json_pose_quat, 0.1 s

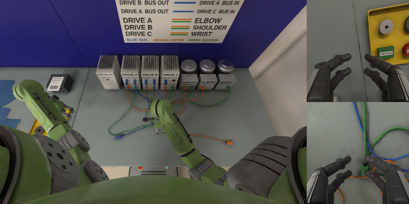R 346 -38 873, 0 -2 -100, 100 8 0, 28, tips 19 -22 146, 18 22 146, -18 22 146, -18 -22 146. L 395 501 943, 2 -1 -100, 18 98 -1, 28, tips 19 22 146, 18 -22 146, -18 -23 147, -18 22 146. Base. Head 0 62. Camera 97 1 1650, 47 0 -88, 0 -100 0
{"right": {"position": [0.346, -0.038, 0.873], "rotation": [0.009, 0.677, 0.736, -0.007], "gripper": 0.028, "thumb": [0.019, -0.022, 0.146], "index": [0.018, 0.022, 0.146], "middle": [-0.018, 0.022, 0.146], "ring": [-0.018, -0.022, 0.146]}, "left": {"position": [0.395, 0.501, 0.943], "rotation": [0.012, 0.089, 0.996, -0.004], "gripper": 0.028, "thumb": [0.019, 0.022, 0.146], "index": [0.018, -0.022, 0.146], "middle": [-0.018, -0.023, 0.147], "ring": [-0.018, 0.022, 0.146]}, "base": [0.000, 0.000, 0.000], "head": [0.002, 1.080]}

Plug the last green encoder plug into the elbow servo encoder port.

{"right": {"position": [0.358, -0.037, 0.871], "rotation": [0.009, 0.677, 0.736, -0.006], "middle": [-0.018, 0.023, 0.146], "ring": [-0.018, -0.023, 0.146]}, "left": {"position": [0.394, 0.501, 0.943], "rotation": [0.012, 0.089, 0.996, -0.003], "index": [0.018, -0.022, 0.147], "ring": [-0.018, 0.023, 0.146]}}
